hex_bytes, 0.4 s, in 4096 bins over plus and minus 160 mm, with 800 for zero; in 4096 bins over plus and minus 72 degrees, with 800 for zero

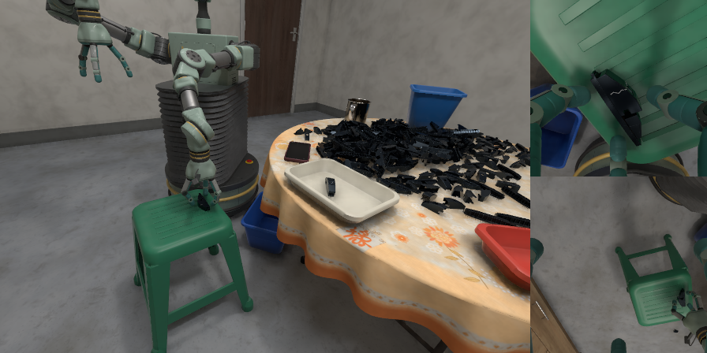R -538 125 886, 0 100 0, 98 0 -21, 142, tips 0 -82 147, 71 41 147, -71 41 147. L -183 474 685, 0 100 1, -83 0 -55, 60, tips 0 38 147, 32 -19 146, -33 -19 146. Camera 900, 3 48 88, 100 -5 0

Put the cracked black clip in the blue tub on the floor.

8008008008008008000008008008008008008008008008008017F884F800800800950800800800800800800800800800
